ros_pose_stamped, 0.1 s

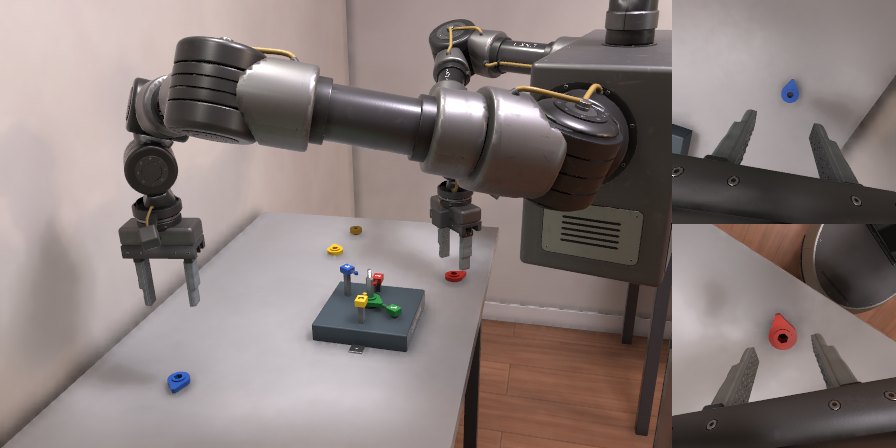R 356 -160 51, 0 0 -100, -84 55 0, 59. L 600 370 163, 0 0 -100, 91 41 0, 59. Camera -90 982 626, 50 -78 -38, -85 -52 -5
right_pose: {position: {x: 0.3556, y: -0.1604, z: 0.0513}, orientation: {x: 0.477, y: -0.879, z: 0.000, w: 0.001}}
right_gripper: {position: 0.0590}
left_pose: {position: {x: 0.5997, y: 0.3703, z: 0.1633}, orientation: {x: -0.544, y: -0.839, z: 0.000, w: 0.003}}
left_gripper: {position: 0.0592}

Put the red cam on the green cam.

right_pose: {position: {x: 0.3558, y: -0.1603, z: 0.0462}, orientation: {x: 0.477, y: -0.879, z: 0.001, w: 0.002}}
right_gripper: {position: 0.0520}
left_pose: {position: {x: 0.5999, y: 0.3703, z: 0.1630}, orientation: {x: -0.545, y: -0.838, z: -0.001, w: 0.003}}
